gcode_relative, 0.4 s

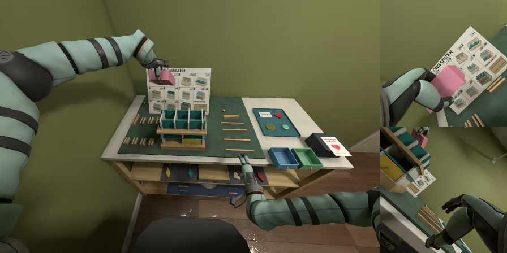R 395 -213 866, 73 2 -68, 68 -3 73, 68, tips 12 -1 104, 18 80 105, 3 79 105. L 687 168 1123, 9 1 -100, -100 0 -9, 9, tips 13 -27 103, 17 -49 104, 4 -50 103. Base. Camera 119 2 1415, 68 3 -73, 4 -100 0

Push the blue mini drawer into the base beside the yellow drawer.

T1 G91 G1 X-5.6 Y-82.6 Z-0.1 A-0.6 B0.6 C0.9 S68.1
T2 G91 G1 X0.0 Y-0.3 Z0.0 A0.0 B0.0 C0.0 S0.1
